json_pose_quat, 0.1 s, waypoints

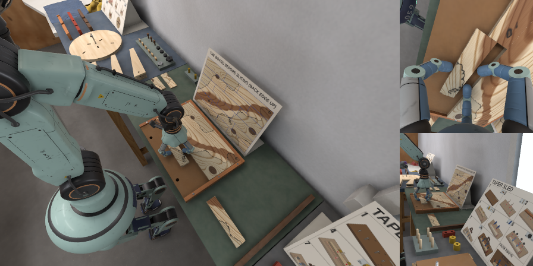R 282 9 26, 0 0 -100, 99 14 0, 48, tips 0 -36 138, 24 16 132, -25 16 133. Base. Camera 208 -352 693, 23 49 -84, 90 -44 0
{"arm": {"position": [0.282, 0.009, 0.026], "rotation": [0.000, -0.656, -0.754, -0.003], "gripper": 0.048, "thumb": [0.000, -0.036, 0.138], "index": [0.024, 0.016, 0.132], "middle": [-0.025, 0.016, 0.133]}, "base": [0.000, 0.000, 0.000]}

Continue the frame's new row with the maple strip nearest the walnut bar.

{"arm": {"position": [0.287, 0.010, 0.033], "rotation": [-0.041, -0.655, -0.753, -0.050], "gripper": 0.059, "thumb": [0.000, -0.038, 0.139], "index": [0.031, 0.019, 0.139], "middle": [-0.032, 0.019, 0.139]}}
